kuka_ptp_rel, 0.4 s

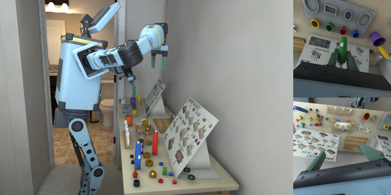R joints 122 77 -84 110 -74 115 -143, 337 -428 1232, 0 0 -100, 0 100 0, 110. L joints 76 41 -76 117 59 -84 51, 446 142 990, 32 -12 -94, 37 93 0, 26. Torso joints 514. Base. Camera -270 -1446 1317, 46 86 -22, 89 -46 4

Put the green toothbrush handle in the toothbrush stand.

R: PTP_REL {A1 0.02, A2 -0.04, A3 0.01, A4 0.04, A5 0.03, A6 0.01, A7 0.08}
L: PTP_REL {A1 -1.75, A2 -5.00, A3 -2.88, A4 -2.09, A5 -0.69, A6 4.38, A7 -11.34}
L: GRIP(0.0)
